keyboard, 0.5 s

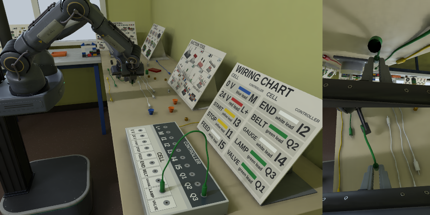R -157 400 1207, -13 77 63, 98 0 21, 11. L -284 461 1482, -31 64 70, -91 0 -41, 11. Base. Camera 1267, 0 42 91, 100 0 0

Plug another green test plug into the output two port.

R> a12 r19 s2 e11 x11 L> d21 r41 s22 k6 l3 x11
